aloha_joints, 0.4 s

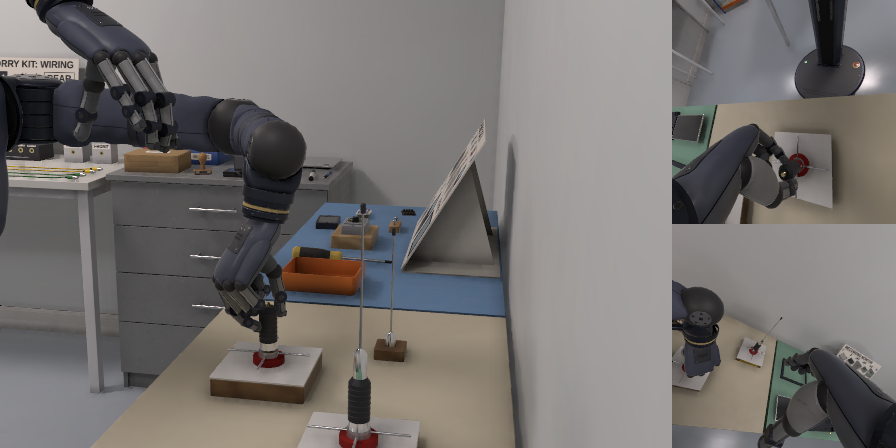R joints 112 28 -77 104 -101 98 -106, 509 -60 348, 0 0 -100, 100 0 0, 96, tips 15 -12 123, 21 106 124, 4 106 125, -13 107 122, -28 104 102. L joints 85 29 -85 80 97 -88 -75, 561 135 91, 25 34 -91, 53 74 42, 13, tips 15 -26 124, 15 -63 125, 7 -45 62, -10 -43 56, -22 -41 51. Torso joints 680. Camera 1082 -709 450, -43 87 -23, 89 45 1
[1.487, 0.500, -1.492, 1.399, 1.691, -1.533, -1.306, 0.13, 0.015, -0.026, 0.124, 0.015, -0.063, 0.125, 0.007, -0.045, 0.062, -0.010, -0.043, 0.056, -0.022, -0.041, 0.051, 1.957, 0.496, -1.349, 1.823, -1.768, 1.719, -1.854, 1.00, 0.015, -0.012, 0.123, 0.021, 0.106, 0.124, 0.004, 0.106, 0.125, -0.013, 0.107, 0.122, -0.028, 0.104, 0.102, 0.680]

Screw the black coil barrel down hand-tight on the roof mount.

[1.502, 0.488, -1.519, 1.428, 1.683, -1.698, -2.164, 0.00, 0.016, -0.043, 0.119, 0.018, -0.048, 0.120, 0.007, -0.044, 0.063, -0.010, -0.043, 0.055, -0.021, -0.041, 0.052, 1.958, 0.496, -1.348, 1.825, -1.768, 1.720, -1.851, 1.00, 0.015, -0.012, 0.123, 0.021, 0.106, 0.124, 0.004, 0.106, 0.125, -0.013, 0.107, 0.122, -0.028, 0.104, 0.102, 0.680]
